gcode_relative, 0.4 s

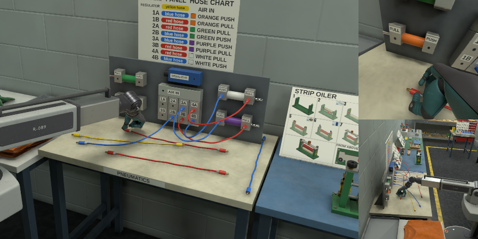R 795 14 18, -6 41 -91, 100 2 -5, 6, tips 18 30 104, 18 66 105, 6 36 86, -9 31 78, -18 32 70. Base. Camera -456 -975 719, 80 46 -38, 51 -86 4

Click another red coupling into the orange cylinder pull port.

G91 G1 X-0.9 Y0.5 Z-15.5 A0.0 B0.0 C0.3 S5.8
